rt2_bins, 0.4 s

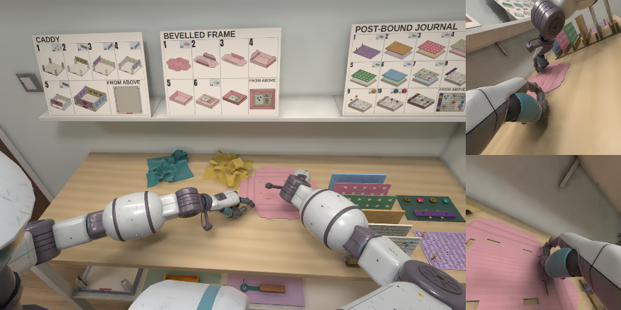R 813 -389 793, 23 -9 -97, 90 -36 24, 0, tips 44 96 117, 40 138 149, 7 50 80. L 669 -133 792, 18 -18 -97, -67 69 -25, 0, tips 45 -96 117, 40 -136 150, 8 -50 80. Base. Camera 35 -251 1653, 75 13 -65, 13 -99 -5

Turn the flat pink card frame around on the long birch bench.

0 79 151 128 128 128 128 255 128 128 128 128 127 128 128 128 128 79 152 128 128 128 128 255 128 128 128 128 128 128 128 128 128 128 128 128
